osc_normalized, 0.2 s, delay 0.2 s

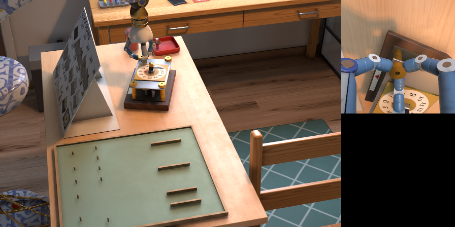R 642 164 83, 0 0 -100, 90 -43 0, 18, tips 0 -18 132, 14 9 132, -14 10 133. Base. Camera 420 -1661 1183, 14 79 -59, 98 -19 -2

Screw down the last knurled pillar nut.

[-0.003, 0.005, 0.001, 0.000, 0.001, -0.342, 0.96, 0.000, 0.000, 0.000, 0.000, 0.000, 0.000, 0.000, 0.000, 0.000, 0.000, 0.000, 0.000]
